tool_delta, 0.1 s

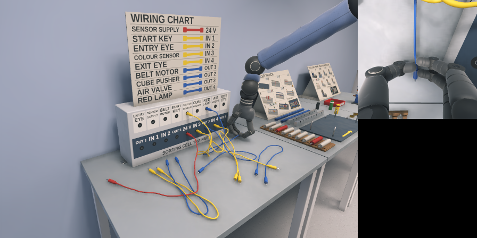R 303 474 1000, -10 99 10, -70 -14 71, 0, tips 0 -14 158, 15 6 160, -15 11 160. Base. Camera 493, 0 36 93, 100 1 0

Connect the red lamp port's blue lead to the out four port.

R501496482501502483501t500503499i500498499m500498499 B500500500
